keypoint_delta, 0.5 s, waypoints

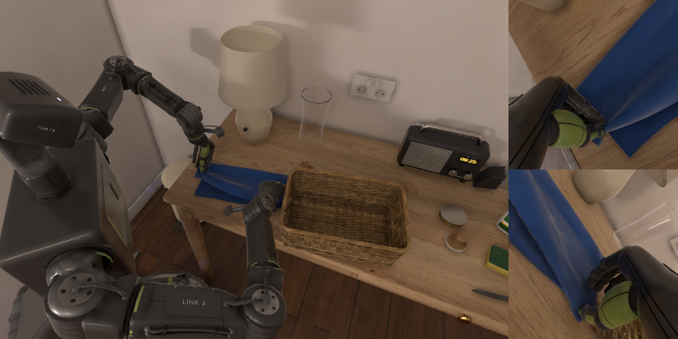R 44 840 629, 32 92 24, 5 -27 96, 25, tips 15 27 125, 21 67 126, 4 67 126, -13 68 121, -27 70 109. L -201 792 745, -19 88 -44, -36 -48 -80, 0, tips 15 -39 126, 21 -52 126, 3 -49 125, -12 -47 121, -28 -49 109. Camera 863, -2 73 68, 100 3 0

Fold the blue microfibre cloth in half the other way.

R502501500496502495497500504t499496500i500500500m500500500l500500500 L511442481515521535516514537t506455474i497525487m502510494r500500500l500500500
